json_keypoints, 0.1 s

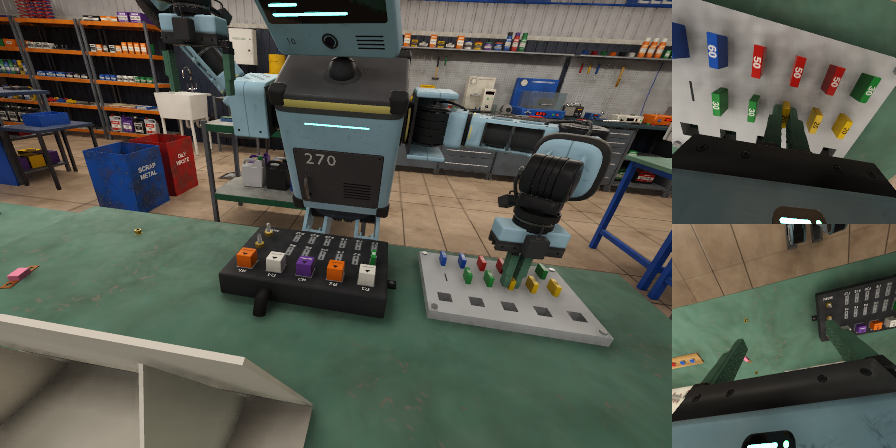R 350 -253 335, 0 0 -100, 0 100 0, 110. L 440 403 33, 0 0 -100, 0 100 0, 8. Base. Camera 969 126 371, -89 -12 -44, -17 98 6
{"right": {"points": [350.2, -253.1, 454.8, 350.2, -318.1, 334.8, 350.2, -188.1, 334.8]}, "left": {"points": [440.8, 402.4, 152.8, 440.4, 416.6, 32.8, 440.4, 388.8, 32.7]}, "base": [0.0, 0.0, 0.000]}

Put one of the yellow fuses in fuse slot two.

{"left": {"points": [440.7, 402.4, 156.2, 440.4, 412.7, 36.2, 440.4, 392.7, 36.2]}, "base": [-0.2, 0.2, 0.000]}
